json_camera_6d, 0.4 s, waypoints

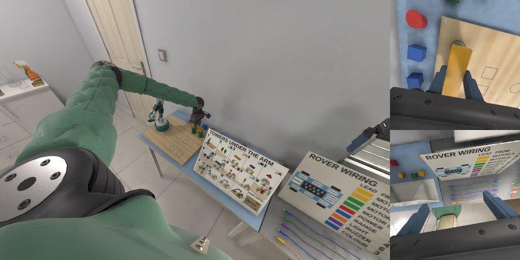R 571 83 416, 1 72 70, 84 38 -39, 110. L 18 -27 1014, 1 71 70, -63 54 -55, 34. Base. Head 33 44. Camera 1510, 0 -71 -70
{"right": {"position": [0.571, 0.083, 0.416], "rotation": [0.546, -0.587, 0.598, 0.838, 0.378, -0.394], "gripper": 0.110}, "left": {"position": [0.018, -0.027, 1.014], "rotation": [0.775, 0.440, -0.454, -0.632, 0.545, -0.551], "gripper": 0.034}, "base": [0.000, 0.000, 0.000], "head": [0.578, 0.767]}

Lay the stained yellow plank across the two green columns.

{"right": {"position": [0.571, 0.084, 0.415], "rotation": [0.546, -0.587, 0.598, 0.838, 0.378, -0.394], "gripper": 0.110}, "left": {"position": [0.018, -0.028, 1.014], "rotation": [0.775, 0.439, -0.455, -0.632, 0.544, -0.552], "gripper": 0.052}, "base": [0.000, 0.000, 0.000], "head": [0.577, 0.767]}
